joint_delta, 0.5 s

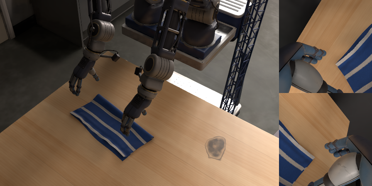R joints 17 40 43 107 -85 36 90, 747 -24 982, -5 1 -100, 99 -15 -5, 81, tips 13 -11 103, 18 88 105, 3 89 105, -11 90 102. L joints 10 36 -5 99 49 19 -64, 775 219 982, -6 1 -100, -99 15 6, 81, tips 13 11 103, 18 -88 105, 3 -90 105, -10 -90 102. Torso joints 567. Camera 1390 688 1910, -56 -41 -72, -60 80 1

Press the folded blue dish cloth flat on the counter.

R496470495531460492555500t500501500i500501500m500500500r500500500 L556473564536542466436500t500499500i500499500m500500500r500500500
